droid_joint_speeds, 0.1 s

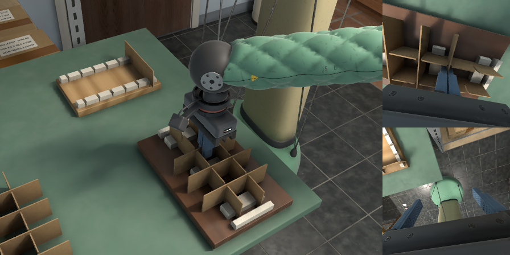R joints 61 42 -80 144 -110 101 -82, 420 -82 239, 0 0 -100, 0 -100 0, 110. L joints 12 75 -39 118 64 -75 42, 534 490 55, 0 0 -100, 6 -100 0, 1. Torso joints 813. Camera 887 974 696, -39 -60 -70, -87 50 6

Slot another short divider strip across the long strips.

[0.00, 0.00, 0.00, 0.00, 0.00, 0.00, 0.00, 0.00, 0.01, 0.00, 0.00, -0.01, 0.02, -0.03, 0.03, 0.78, 0.000]
